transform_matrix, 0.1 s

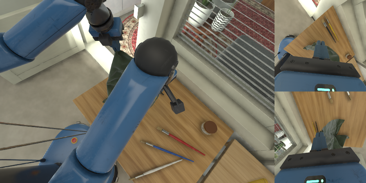R 511 -111 273, 34 0 -94, -94 0 -34, 2. L 510 117 274, 33 0 -94, 66 -72 23, 2. Base. Camera 293 -200 679, 35 27 -90, 76 -65 9
right matrix: -0.002 -0.942 0.336 0.511 -1.000 0.003 0.002 -0.111 -0.003 -0.336 -0.942 0.273; gripper: 0.002
left matrix: 0.678 0.656 0.330 0.510 0.696 -0.718 -0.004 0.117 0.235 0.233 -0.944 0.274; gripper: 0.002
base: 0.000 0.000 0.000

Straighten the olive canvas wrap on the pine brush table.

right matrix: -0.002 -0.904 0.427 0.505 -1.000 0.001 -0.003 -0.114 0.002 -0.427 -0.904 0.295; gripper: 0.000
left matrix: 0.659 0.626 0.417 0.505 0.689 -0.725 -0.001 0.118 0.302 0.288 -0.909 0.295
